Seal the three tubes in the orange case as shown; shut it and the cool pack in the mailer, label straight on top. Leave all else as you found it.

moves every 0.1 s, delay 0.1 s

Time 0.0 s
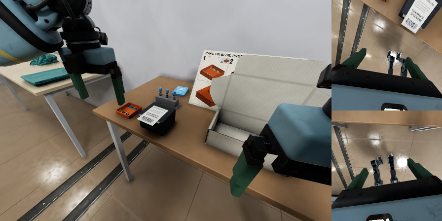C535 R543549268500600500596500473110e611529260 L460543326500600500596500473110e397524299 E516534

hold
E492500
E472499
E443498
E411497
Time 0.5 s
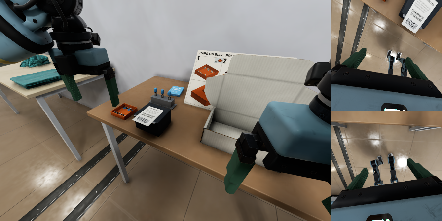C534 R539549272500600500598500483110e607529271 L450544321500600500598500483110e391524287 E510534

E383497
E361496
E348495
E345495
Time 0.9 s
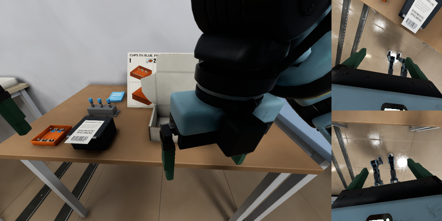C533 R511549284500600500593500538110e569530319 L410544278500600500592500538110e377524218 E478533

E351495
E367496
E391497
E422498
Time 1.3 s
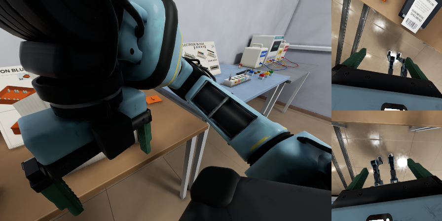C532 R479549278500600500554500584110e506530340 L399544215500600500554500584110e407524147 E443532

E456499
hold
hold
hold
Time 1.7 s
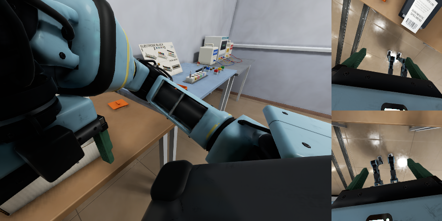C532 R472549273500600500541500591110e489530339 L402544199500600500540500591110e421524133 E434532

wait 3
E502501
E519507
E549517
E584529
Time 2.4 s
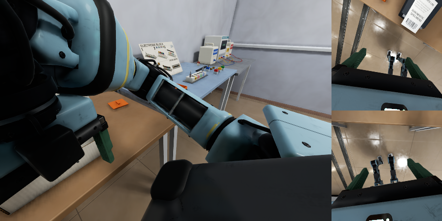C533 R474549275500600500544500590110e494530340 L401544203500600500544500590110e417524137 E436533

E612539
E628545
E628545
E613540
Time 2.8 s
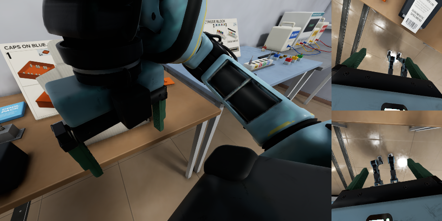C543 R498546285500600500581500559110e546527334 L401541255500600500581500559110e384521189 E464543

E584530
hold
hold
hold
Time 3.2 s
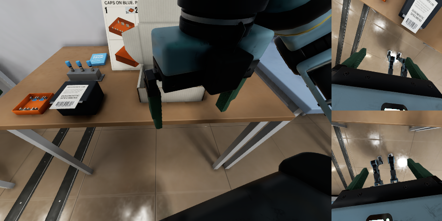C550 R517544285500600500596500528110e579524314 L416538291500600500596500528110e377518234 E484550

hold
hold
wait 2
R511502507500505500500e520494495 L503502501499492498496e500495497
R524504516500511500494e542488489 L506504503498482495486e501492497
